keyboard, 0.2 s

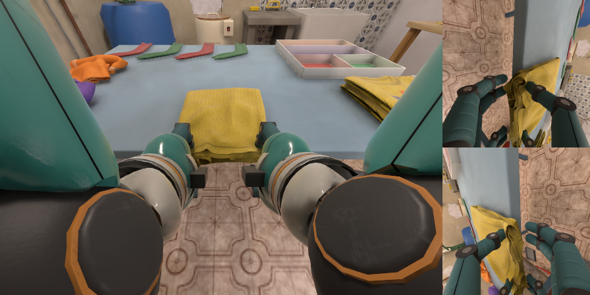R 70 215 185, 0 64 77, 0 77 -64, 29, tips 0 -24 146, 12 23 147, -12 23 147. L -58 215 184, 0 64 77, 0 -77 64, 29, tips 0 24 146, 12 -23 147, -12 -23 147. Base. Head 0 46. Camera 220, 0 72 70, 100 0 0

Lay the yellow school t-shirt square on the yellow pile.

R> r3 w2 x5 thumb 0 0 -1 index 0 1 0 middle 0 1 0 L> r3 w2 x6 thumb 0 0 -1 index 0 -1 0 middle 0 -1 0
